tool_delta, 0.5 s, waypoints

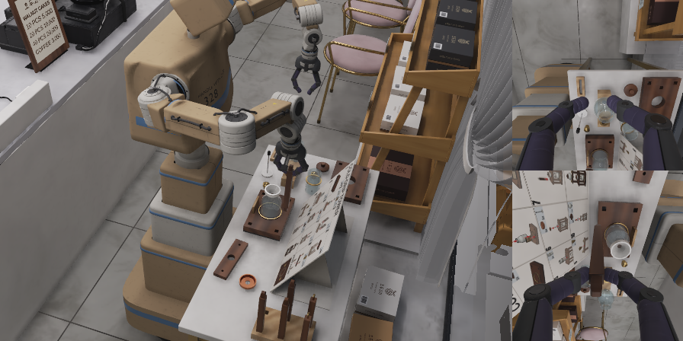R 170 1199 1365, 8 97 24, -95 0 31, 11, tips 0 -15 144, 0 12 144. L 246 1202 1836, 0 100 0, 96 0 -27, 21, tips 0 19 146, 0 -19 147. Base. Camera 1483, 3 66 75, 100 -5 0

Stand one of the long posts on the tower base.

R394515554500499500489t500527485i500462475 L501500500500500500499t500500500i500501500 B500500500
